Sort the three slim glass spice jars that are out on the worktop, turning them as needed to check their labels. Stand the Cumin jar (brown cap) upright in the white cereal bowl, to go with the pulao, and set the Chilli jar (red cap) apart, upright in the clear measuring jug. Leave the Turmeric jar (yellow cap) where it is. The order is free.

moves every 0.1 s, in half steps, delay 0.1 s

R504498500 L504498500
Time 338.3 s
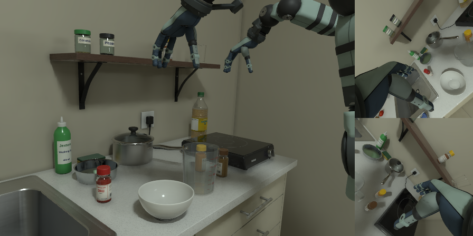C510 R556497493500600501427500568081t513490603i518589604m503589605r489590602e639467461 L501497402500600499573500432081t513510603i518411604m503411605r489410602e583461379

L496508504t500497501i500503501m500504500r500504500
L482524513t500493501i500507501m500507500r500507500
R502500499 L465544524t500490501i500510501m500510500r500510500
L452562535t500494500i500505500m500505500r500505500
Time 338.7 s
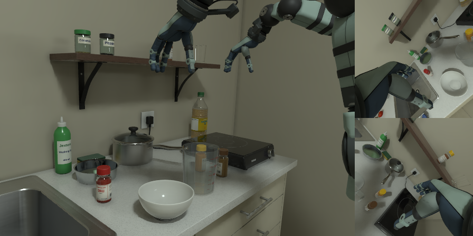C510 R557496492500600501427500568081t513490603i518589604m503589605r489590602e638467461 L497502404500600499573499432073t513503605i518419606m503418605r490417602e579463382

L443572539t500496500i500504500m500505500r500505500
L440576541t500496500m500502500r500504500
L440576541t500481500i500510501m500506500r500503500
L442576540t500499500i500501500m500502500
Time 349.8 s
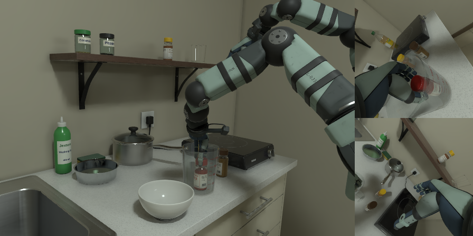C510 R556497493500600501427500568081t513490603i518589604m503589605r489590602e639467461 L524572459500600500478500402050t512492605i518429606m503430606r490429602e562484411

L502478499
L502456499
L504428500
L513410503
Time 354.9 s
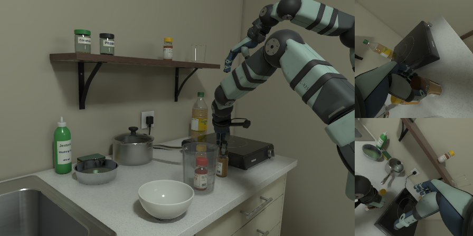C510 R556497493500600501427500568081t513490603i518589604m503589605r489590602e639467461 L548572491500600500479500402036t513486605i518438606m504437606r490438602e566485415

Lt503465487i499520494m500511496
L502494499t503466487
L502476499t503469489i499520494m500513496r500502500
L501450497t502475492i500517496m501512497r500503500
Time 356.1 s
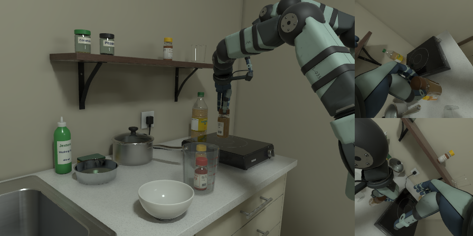C510 R556497493500600501427500568081t513490603i518589604m503589605r489590602e639467461 L545531487500600500478500403034t512485604i517440605m503439605r490446602e568473401

L451442424t500485497i500507499m501505499
L445462416t501480496i500510498m501507498
L442482410i500511498
L441498409t501483496i499510498
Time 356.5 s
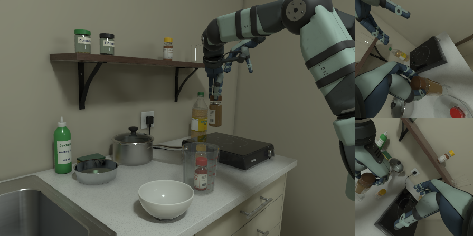C510 R556497493500600501427500568081t513490603i518589604m503589605r489590602e639467461 L534520471500600500478501403032t512484604i518440605m504438606r490446602e565469388

L441512409t501485497i499509498m500507498
L442520410t500489498i499507498m500506498
L444530414t500491499i500506499m500505499
L445536416t500492499i500505499
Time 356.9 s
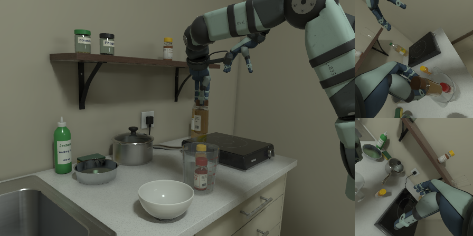C510 R556497493500600501427500568081t513490603i518589604m503589605r489590602e639467461 L518525449500600500478500403033t512485604i518440605m503439606r490446602e560468375

L446544417
L449550420t500492499
L451558424i499504500m500504499
L453560427
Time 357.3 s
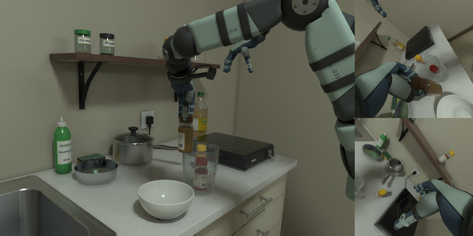C510 R556497492500600501427500568081t513490603i518589604m503589605r489590602e639467461 L508534433500600500478500403033t512485605i518440605m503439606r490446602e556470370

L459562435t501492499
L466560445t500494499i500503499
L476546461t500495499i500502499m501503499
L486528476t500496499
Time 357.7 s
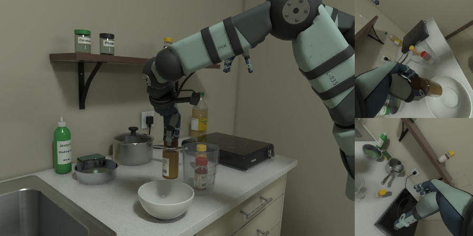C510 R556497492500600501427500568081t513490603i518589604m503589605r489590602e639467461 L498549419500600500478500403034t512486604i517440605m503439606r490446602e547476366

L496512488t500494499
L503502496t501489499i500505499m500504499
Lt501484497i500508498m500506498
Lt501481496i500510498m500507498
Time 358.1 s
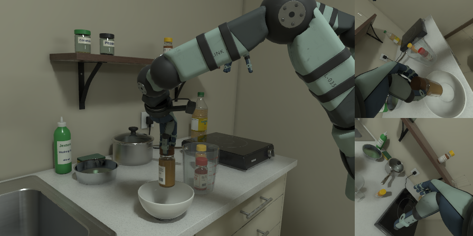C510 R556497493500600501427500568081t513490603i518589604m503589605r489590602e639467461 L497551418500600500478500403033t512485604i518440605m503439606r490446602e547476366

Lt501484497i499509498
Lt501486497i499507498m500506498
Lt501488498i499506499
L505496502t500490498i500505499m501505498
Lm501505499
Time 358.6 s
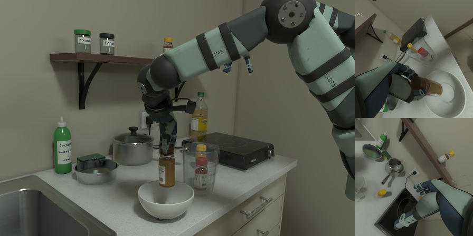C510 R556497492500600501427500568081t513490603i518589604m503589605r489590602e639467461 L497551418500600500478500403033t513485604i517440605m503439606r490446602e547476366

Lt500490499
Lt500488498i499506499
Lm500506498
L503502501t500489498
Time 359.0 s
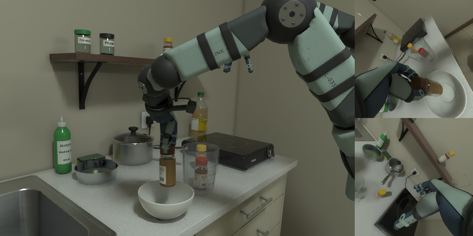C510 R556497493500600501427500568081t513490603i518589604m503589605r489590602e639467461 L497551418500600500478500403033t512485604i518440605m504439606r490446602e547476366

L504518498t501490498i500505499m500505498
L504538498t500491499
L504556498502498499500i500504499
L504564498t500490498i500505499
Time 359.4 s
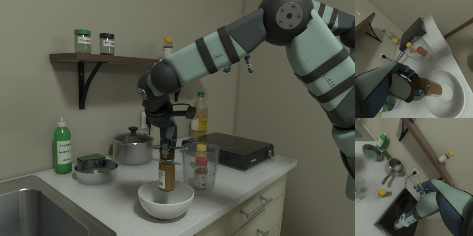C510 R556497492500600501427500568081t513490603i518589604m503589605r489590602e639467461 L497555418500600500478500402033t512485604i518440605m503439605r490446602e545477367

L502558499t501488498
L503544501
L504530500i499506499
L504518500
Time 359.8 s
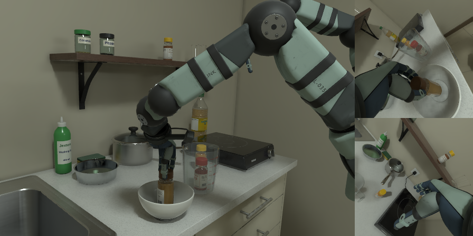C510 R556497493500600501427500568081t513490603i518589604m503589605r489590602e639467461 L497568418501600500479500402033t512485604i518440605m503439605r490446602e541482370

L504508500
hold
hold
hold
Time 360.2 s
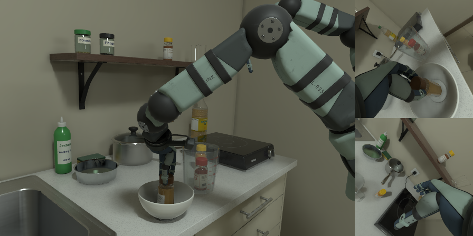C510 R556496492500600501427500568081t513490603i518589604m503589605r489590602e639466461 L497571418500600500479500402033t512485604i517440605m503439605r490446602e540483371

Lt500492499i500504499m500504499
Lt500498500i500501500m500501500
Lt500501500i500499500m500499500
Lr500499500
Lt500501500i500499500m500499500r500498500
Lt500501500i500499500m500499500r500498500
Lt500503500i500496500m500496500r500496500
Lt500506500i500492500m500493500r500491500
Lt500507500i500490500m500491500r500488500
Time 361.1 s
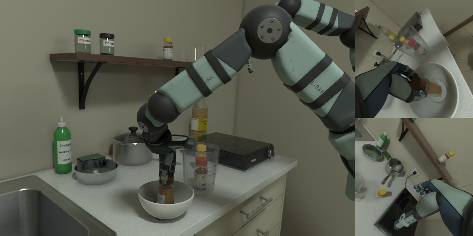C510 R556497493500600501427500568081t513490603i518589604m503589605r489590602e639467461 L497571418501600500479500402039t512488605i517437605m503436605r490443602e540483371

Li500493500r500488500
Lr500491500
Lt500501500
L503494501
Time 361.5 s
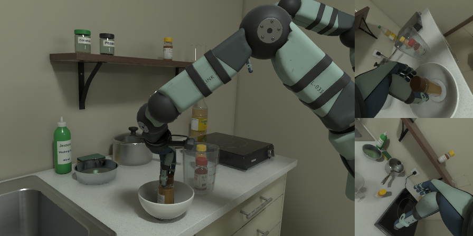C510 R556497493500600501427500568081t513490603i518589604m503589605r489590602e639467461 L497571418501600500479500402054t512494605i517428605m503427605r490428602e540483371

L503480501
L504464498
L508442494
L512426488
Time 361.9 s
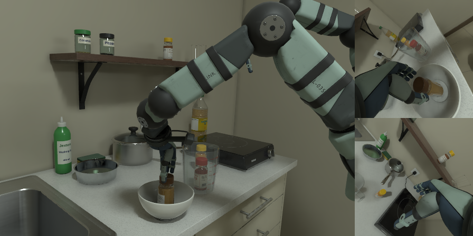C510 R556497493500600501427500568081t513490603i518589604m503589605r489590602e639467461 L497567418501600500479500402055t512495605i517428605m503427605r490427602e541481370

L519418475
L527420464
L531426458
L530436456
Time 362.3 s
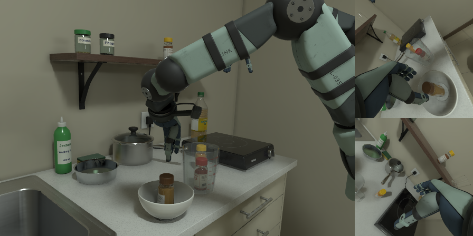C510 R556496492500600501427500568081t513490603i518589604m503589605r489590602e639467461 L501549412500600501479501402055t512495605i517428605m503427605r490427602e552472361

L525452465
L518470478
L509486491
L504494498
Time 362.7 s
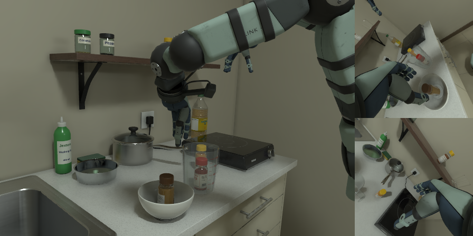C510 R556496492500600501427500568081t513490603i518589604m503589605r489590602e639467461 L505540405500600501479501402055t512495605i517428605m503427605r490427602e557470357

hold
hold
hold
hold
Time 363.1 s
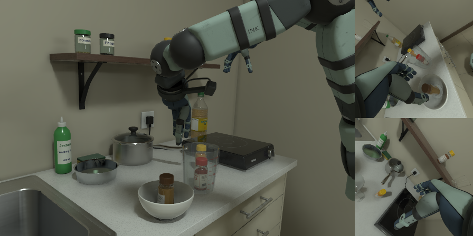C510 R556497493500600501427500568081t513490603i518589604m503589605r489590602e638467461 L505539405501600500478500402055t512495605i517428605m503427605r490427602e558469356

hold
hold
hold
hold
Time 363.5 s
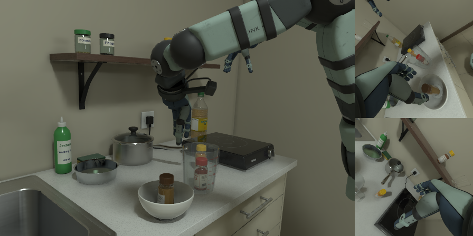C510 R556497492500600501427500568081t513490603i518589604m503589605r489590602e639467461 L505539405501600500478500402055t512495605i517428605m503427605r490427602e558469356

hold
hold
hold
hold
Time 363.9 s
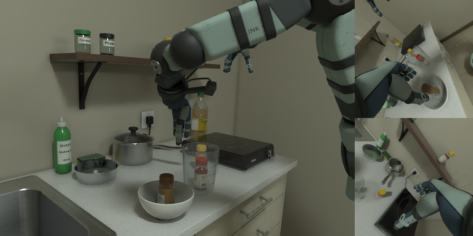C510 R556497492500600501427500568081t513490603i518589604m503589605r489590602e639467461 L505539405501600500478500402055t512495605i517428605m503427605r490427602e558470356

done
